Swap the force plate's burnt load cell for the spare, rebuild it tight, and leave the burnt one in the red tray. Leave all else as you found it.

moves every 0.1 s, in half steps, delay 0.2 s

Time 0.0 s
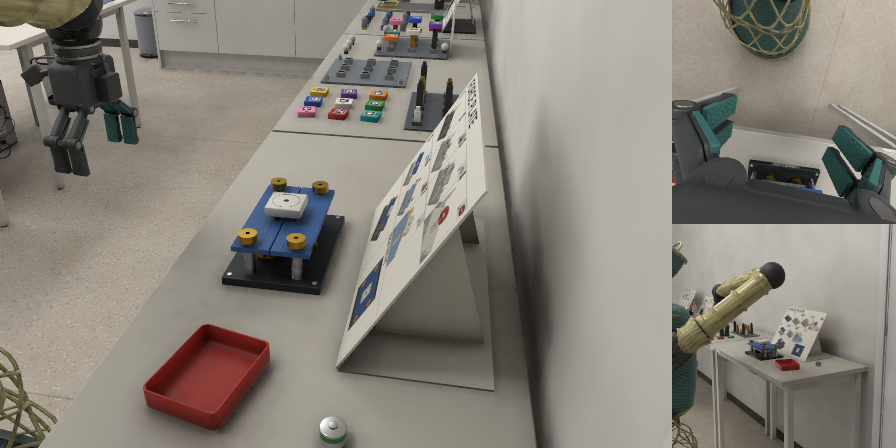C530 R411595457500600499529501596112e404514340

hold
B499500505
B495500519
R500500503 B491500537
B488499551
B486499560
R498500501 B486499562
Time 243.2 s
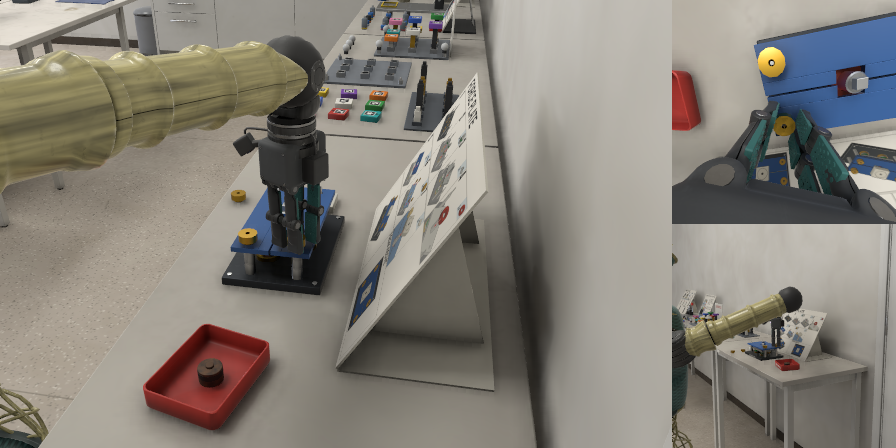C530 R486613432500600500568500574025e422540332

R500500503500602500500
R500500503500602500500
R500500503500602500500
R500500503501602502500
R500500503501602502500
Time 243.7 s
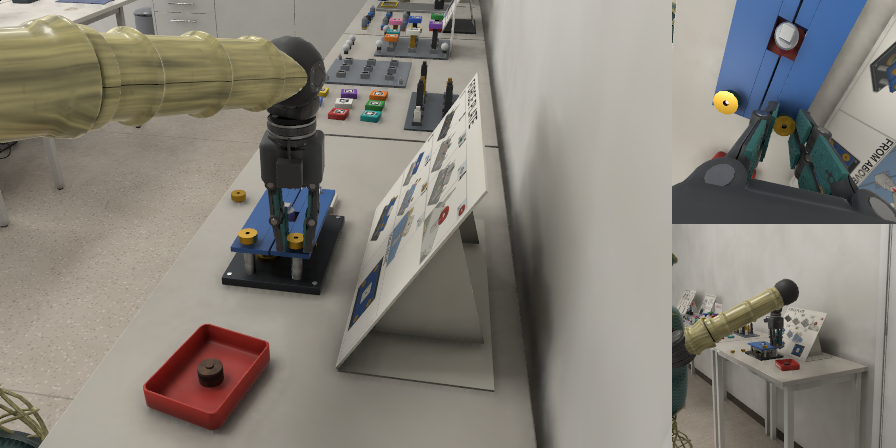C530 R485613432500600500599500485025e419531335

R500500503500602500500
R501500502500602500500
R501500502500604500500
R501500502500604500500
R501500502500602500500
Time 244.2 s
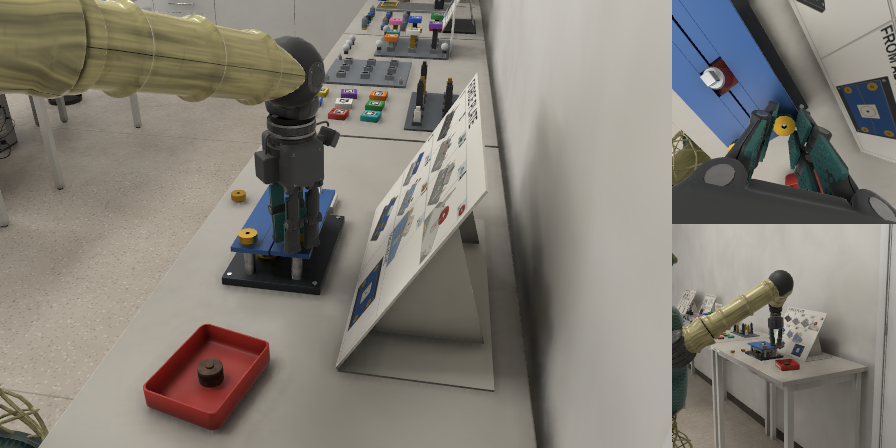C530 R485613432500600500543500410025e416522340

R501500502502602499500
R501500502502602499500
R501500502500602500500e478454542
R500500500500602500500
R500500500500602500500
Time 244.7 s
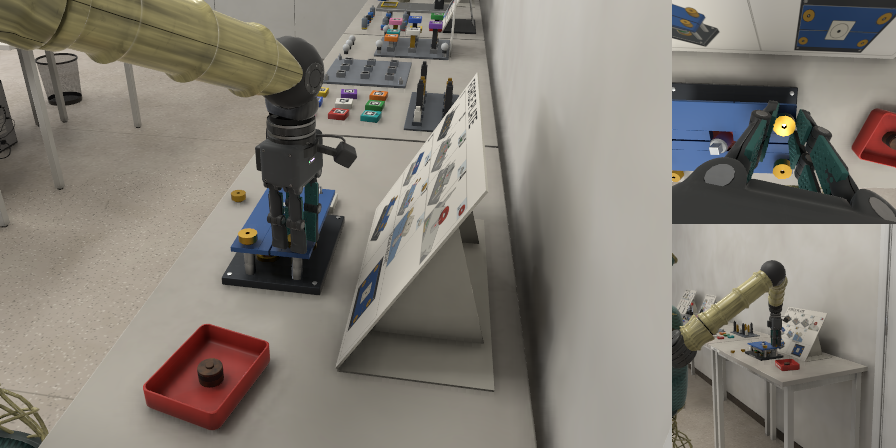C530 R485613432500600500449500414025e411511349

R500500500500604500500
R498500501500604500500
R498500501500590500500
R500498500500552500504
R500500500500474500500
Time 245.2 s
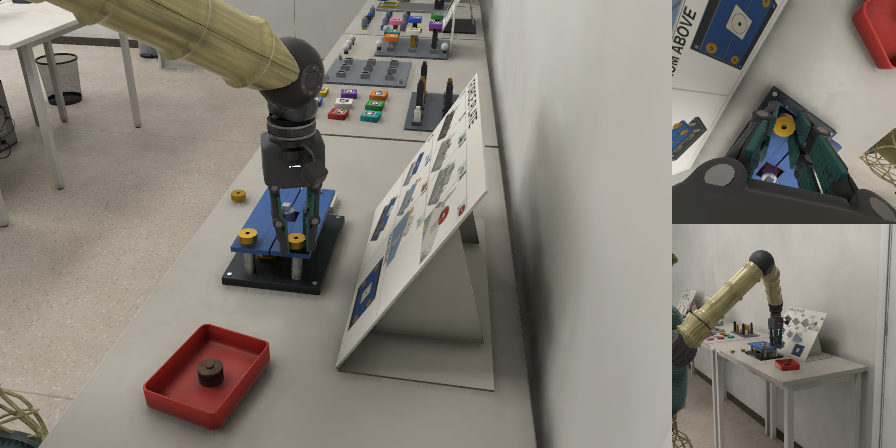C530 R485613432500600501400500493024e405500361

hold
hold
hold
hold
R500500500500498500519
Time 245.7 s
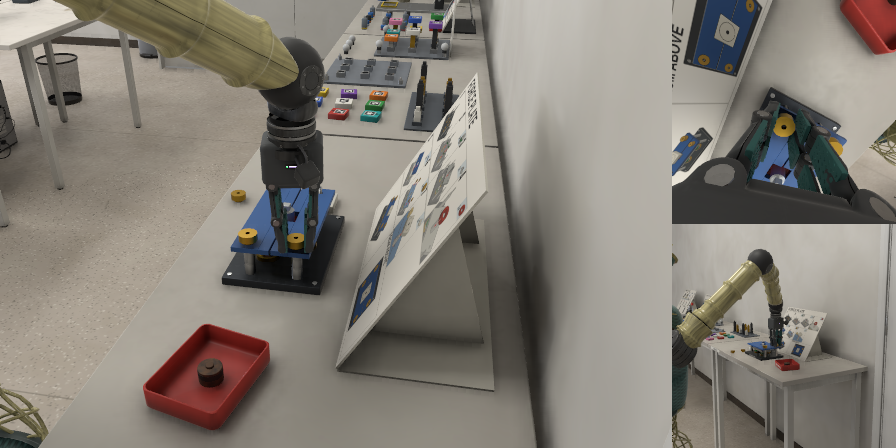C530 R486613432500600501400500497023e405500362

hold
hold
hold
hold
hold
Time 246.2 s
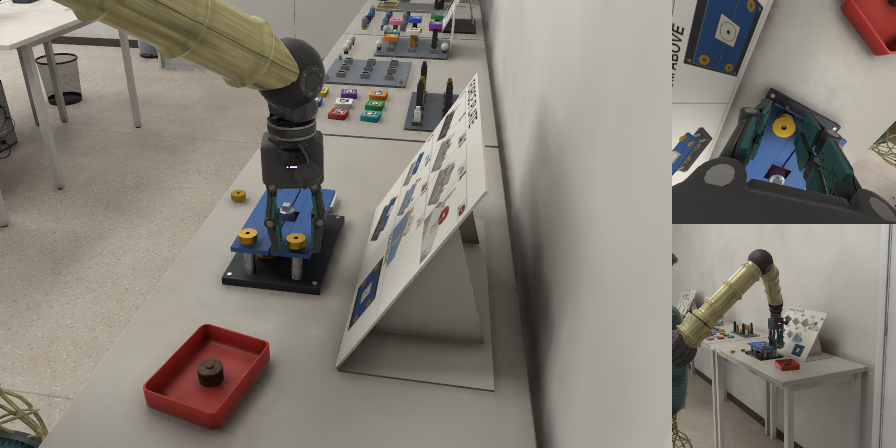C530 R486613432500600501400500497042e405500361

R498480501
R497462505500494500500
R485462532500462500500
R473476560500428500500
R466492577499410498500
R463498582499404498500
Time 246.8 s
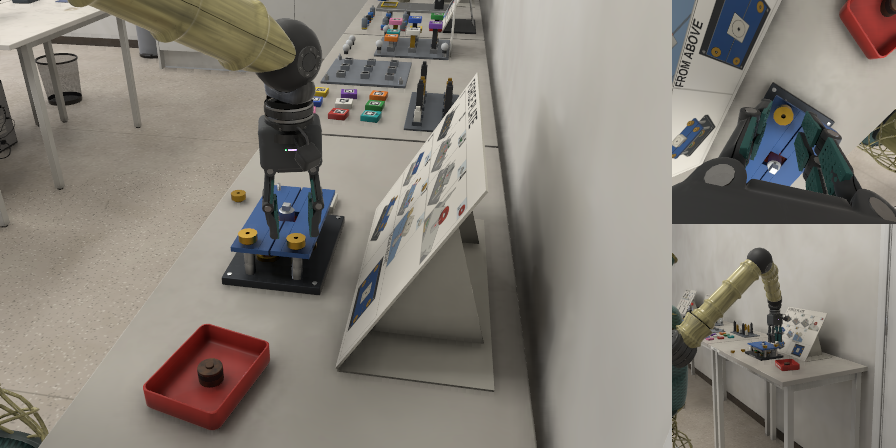C530 R484607434500600501401500484042e404499360

R460498582500404500500
R461500584501404502500
R461502584500404500500e529532525
R461502584500404500500e529530530
R460500585500404500500
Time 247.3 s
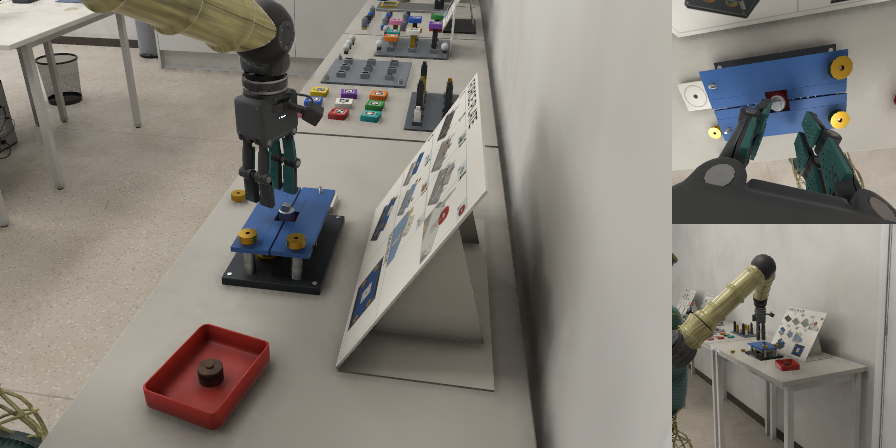C530 R474606456500600500451500413042e411506363

R463500582500404500500
R463500582502404499500
R461500584502404499500
R461504584500404500500
R463512580500404500500
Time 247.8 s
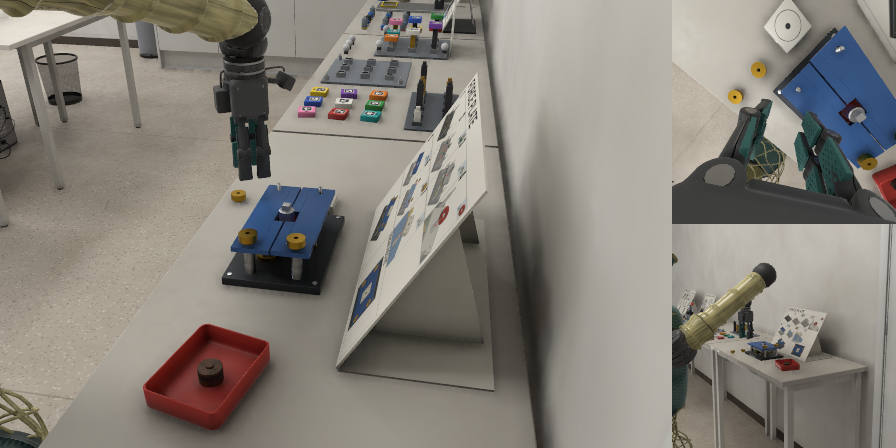C530 R464606479500600500539500408042e419515373

R470538566500404500500
R478562545500410500500
R488574523500444500500
R495568507503478500500
R497540500
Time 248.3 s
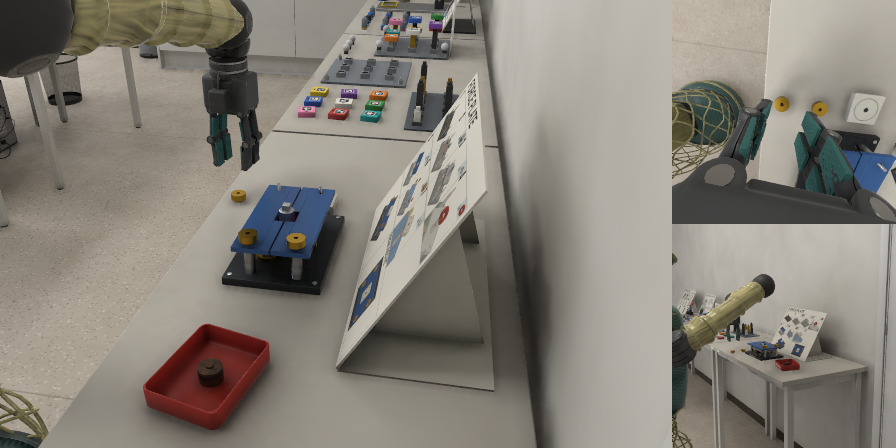C530 R455614498500600499597500474042e427529385

hold
hold
hold
R500518500
R500534500
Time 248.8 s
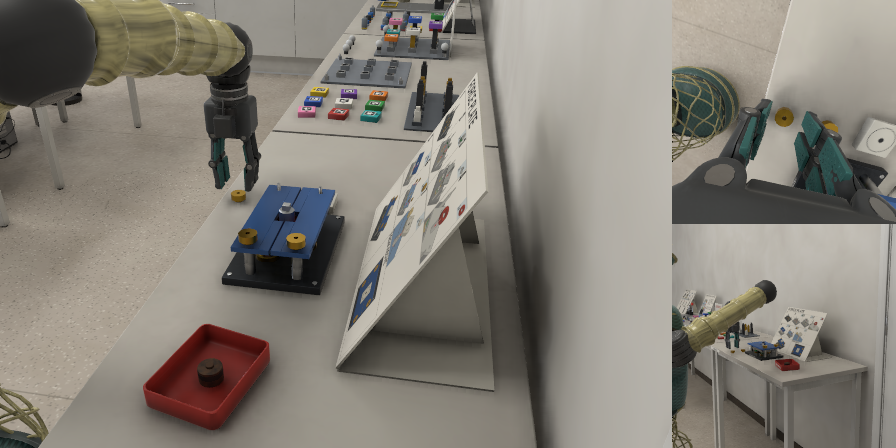C530 R454623499500600501599500484042e430535385

R500534500
R500524500
R498512501
hold
R500500500
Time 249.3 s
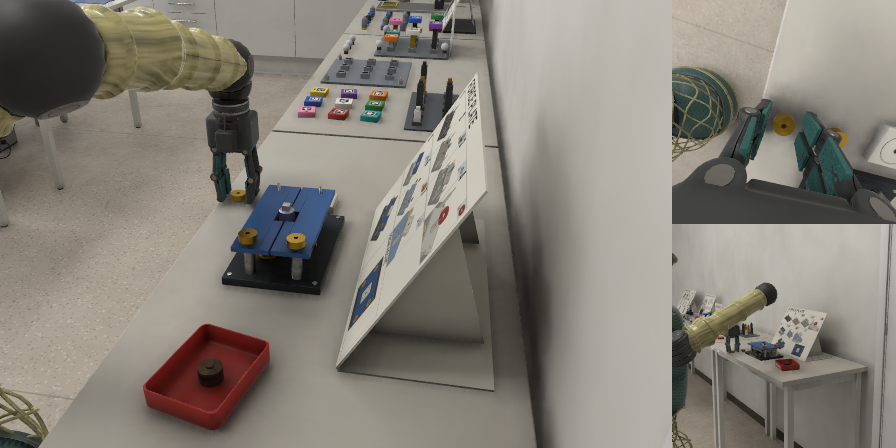C530 R455630499500600501599500483042e431538386

R499500498500500500477
hold
hold
hold
hold
